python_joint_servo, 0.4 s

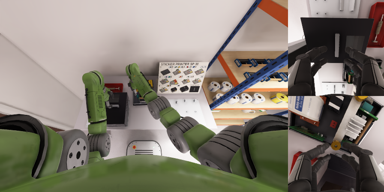R joints -30 31 23 42 140 118 -40, 561 77 113, 0 0 -100, -87 -49 0, 33, tips 18 -24 147, 18 24 147, -18 24 146, -18 -23 146. L joints 10 -39 83 71 115 153 -74, 409 253 202, 0 0 -100, 100 0 0, 46, tips 18 31 147, 18 -31 147, -18 -31 146, -18 31 147. Torso joints 847. Base. Head 0 60. Camera 100 2 827, 50 0 -87, 0 -100 0
right.servo_j([-0.517, 0.542, 0.397, 0.738, 2.451, 2.060, -0.690])
right.gripper.move(0.033)
right.move_thumb(0.018, -0.024, 0.147)
right.move_index(0.018, 0.024, 0.147)
right.move_middle(-0.018, 0.024, 0.146)
right.move_ring(-0.018, -0.023, 0.146)
left.servo_j([0.166, -0.677, 1.454, 1.231, 2.015, 2.674, -1.288])
left.gripper.move(0.046)
left.move_thumb(0.018, 0.031, 0.147)
left.move_index(0.018, -0.031, 0.147)
left.move_middle(-0.018, -0.031, 0.146)
left.move_ring(-0.018, 0.031, 0.147)
torso.move(0.847)
base.move(0.000, 0.000, 0.000)
head.move(0.002, 1.048)

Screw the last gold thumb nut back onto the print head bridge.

right.servo_j([-0.516, 0.501, 0.454, 0.727, 2.443, 2.073, -1.022])
right.gripper.move(0.032)
right.move_index(0.018, 0.025, 0.147)
right.move_ring(-0.018, -0.024, 0.146)
left.move_thumb(0.018, 0.030, 0.147)
left.move_index(0.018, -0.031, 0.146)
left.move_middle(-0.018, -0.032, 0.146)
left.move_ring(-0.018, 0.032, 0.147)
